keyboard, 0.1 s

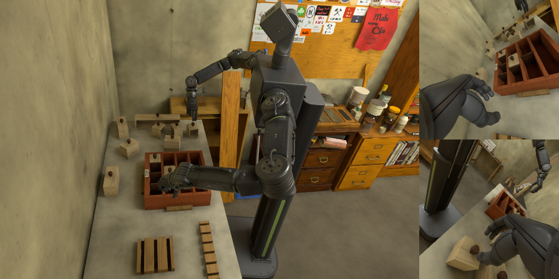R -11 928 1407, -1 100 -1, 17 -1 -99, 34, tips 12 16 105, 20 63 105, 5 63 105, -8 34 55, -18 33 50. L -74 839 741, 0 100 0, 66 0 -75, 30, tips 12 -18 104, 20 -60 105, 5 -61 105, -9 -34 56, -18 -33 50. Base. Camera 1068, 5 61 79, 100 -9 0

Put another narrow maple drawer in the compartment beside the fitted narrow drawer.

R> f5 L> x1
